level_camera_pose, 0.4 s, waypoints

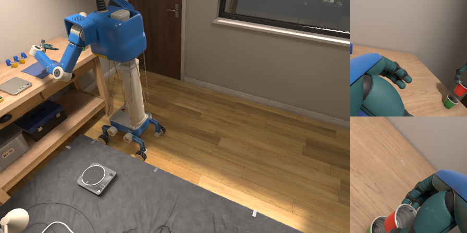R -926 898 2073, 0 100 0, -91 0 40, 39, tips 15 17 124, 21 70 126, 4 73 126. L -1028 848 1758, 54 42 72, 80 0 -60, 70, tips 15 -5 125, 21 -89 125, 4 -90 126. Base. Camera 1169, 0 68 73, 100 0 0
R269725768500600500409500540039t500500500i500500500m500500500 L243712689554542572580500440070t500500500i500500500m500500500 B500500500

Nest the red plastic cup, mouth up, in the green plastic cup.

R268727768501600500409501540025t500505499i500499500m500499499 L243712690554542572580500440070t500501500 B501500500
